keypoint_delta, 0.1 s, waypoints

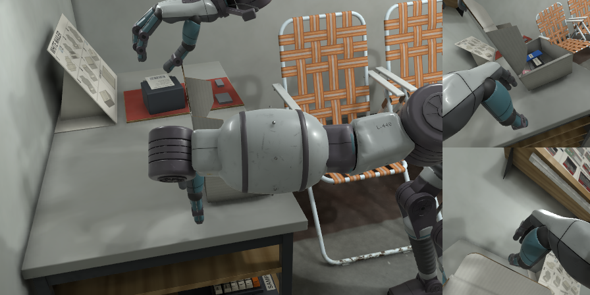R -162 345 992, -52 85 -7, -84 -53 -12, 40, tips 21 28 153, 30 88 155, 6 88 154. L -96 607 833, 7 99 16, 22 14 -97, 90, tips 21 -3 153, 30 -113 155, 5 -113 154. Base. Camera 1470, -3 50 86, 100 6 0

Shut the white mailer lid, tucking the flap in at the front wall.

R501500502504503500497498499t500499500i500500500m500501500 L499499500502500504502502495t500500500i500500500m500500500 B500500500
